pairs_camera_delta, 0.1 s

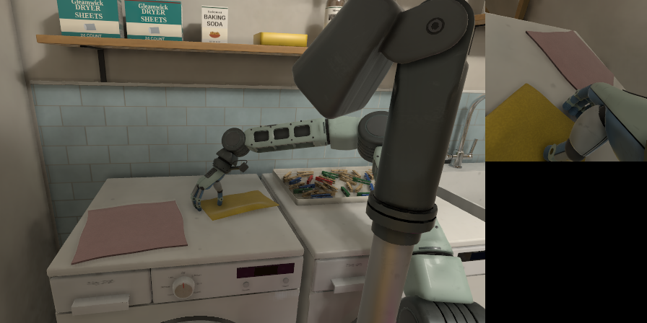R -106 138 953, 0 96 29, -87 14 -47, 55, tips 13 5 104, 18 73 105, 3 73 105, -11 74 102, -23 75 91. Camera 1294, 3 -95 -31

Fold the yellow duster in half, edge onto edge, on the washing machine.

position x=+3 y=+2 z=+3 rotation rx=+0.0 ry=+0.0 rz=-0.2 grip=-11 thumb thumb_x=+0 thumb_y=+6 thumb_z=+0 index index_x=+0 index_y=-6 index_z=+0 middle middle_x=+0 middle_y=-5 middle_z=+0 ring ring_x=+0 ring_y=-4 ring_z=+0 little little_x=+0 little_y=-6 little_z=+0
